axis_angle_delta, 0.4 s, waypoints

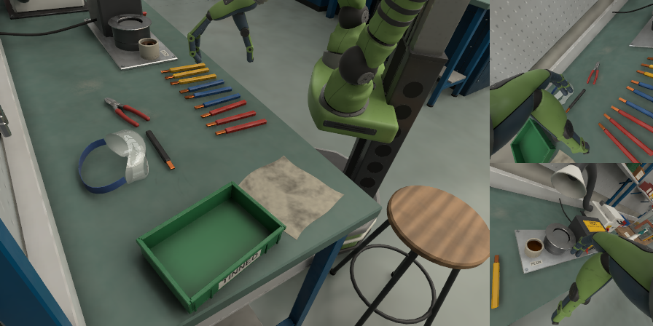R 682 33 216, 0 0 -100, 100 0 0, 118, tips 15 -28 141, 23 110 144, 6 110 144. L 421 538 246, 0 -1 -100, -94 -33 1, 108, tips 15 19 143, 23 -104 144, 6 -105 144. Camera 251 1271 599, 9 -73 -68, -97 -20 9

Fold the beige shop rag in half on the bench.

right position: 0.0 0.1 0.0; rotation: 0.64 -0.77 0.09 0.1
left position: -3.4 2.6 -2.5; rotation: -0.03 -0.01 1.00 18.3; gripper: 9.8; thumb: 0.0 -0.2 0.0; index: 0.0 0.6 -0.1; middle: 0.0 0.5 0.0
